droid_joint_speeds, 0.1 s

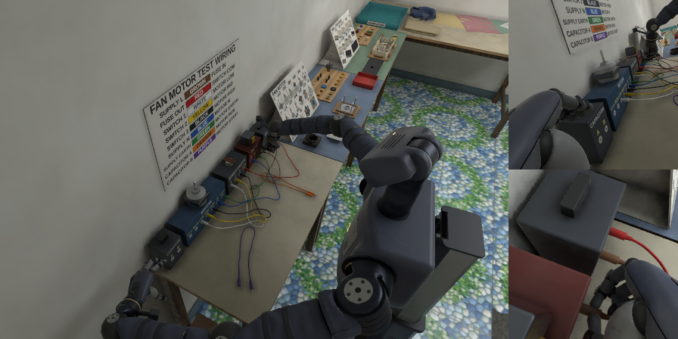R joints 71 59 -97 55 -105 51 -65, 602 -579 42, 41 32 -85, -13 -91 -40, 0, tips 15 36 106, 19 56 109, 6 45 63, -10 43 56, -22 42 51. L joints 64 31 -56 28 132 -85 -75, 637 240 153, -16 -58 -80, -44 76 -47, 96, tips 15 12 123, 21 -106 124, 4 -106 125, -13 -107 122, -28 -104 102. Torso joints 735. Camera 188 613 1166, 25 -67 -70, -93 -37 1

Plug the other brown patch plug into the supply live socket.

[-0.01, -0.07, 0.02, -0.13, 0.05, 0.00, -0.08, 1.00, 0.000, 0.000, 0.000, 0.000, 0.000, 0.000, 0.000, 0.000, 0.000, 0.000, 0.000, 0.000, 0.000, 0.000, 0.000, 0.03, -0.04, -0.01, -0.09, -0.01, -0.03, -0.03, 0.00, 0.000, 0.000, 0.000, 0.000, 0.000, 0.000, 0.000, 0.000, 0.000, 0.000, 0.000, 0.000, 0.000, 0.000, 0.000, 0.000]
